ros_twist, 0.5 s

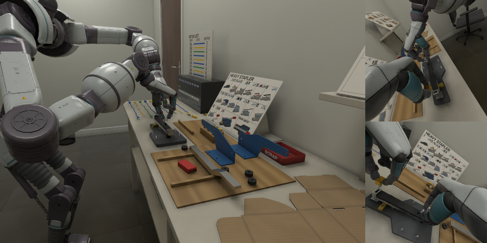R 599 -172 112, 3 0 -100, 98 19 4, 1, tips 22 43 153, 24 73 154, 9 56 79. L 572 -10 126, 1 0 -100, -37 93 0, 0, tips 22 -44 153, 24 -74 155, 9 -56 79. Camera 534 -1143 385, 14 95 -30, 99 -14 0

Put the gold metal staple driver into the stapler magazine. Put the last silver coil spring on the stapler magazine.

right_twist: {linear: {x: 0.001, y: 0.012, z: -0.007}, angular: {x: 0.00, y: 0.00, z: 0.00}}
right_gripper: {position: 0.000}
right_thumb: {thumb_x: 0.000, thumb_y: 0.000, thumb_z: 0.000}
right_index: {index_x: 0.000, index_y: 0.000, index_z: 0.000}
right_middle: {middle_x: 0.000, middle_y: 0.000, middle_z: 0.000}
left_twist: {linear: {x: -0.011, y: 0.004, z: -0.007}, angular: {x: 0.00, y: 0.00, z: 0.00}}
left_gripper: {position: 0.000}
left_thumb: {thumb_x: 0.000, thumb_y: 0.000, thumb_z: 0.000}
left_index: {index_x: 0.000, index_y: 0.000, index_z: 0.000}
left_middle: {middle_x: 0.000, middle_y: 0.000, middle_z: 0.000}
